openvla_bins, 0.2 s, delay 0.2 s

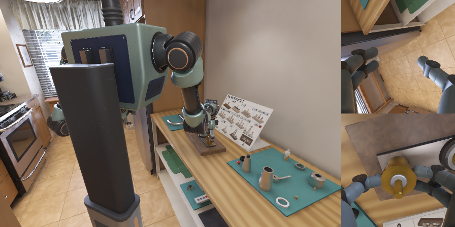R 256 168 1077, 5 93 37, -4 -37 93, 39, tips 0 -28 130, 12 27 130, -12 27 130. L -291 35 1223, 21 41 89, -19 91 -37, 60, tips 0 39 145, 12 -38 147, -12 -38 146. Base. Camera 1498, -5 -93 -37

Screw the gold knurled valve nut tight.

128 128 128 132 197 155 48 128 128 128 128 128 128 128 128 128 128 128 128 128 128 128 122 128 128 128 128 128 128 128 128 128 128 128 128
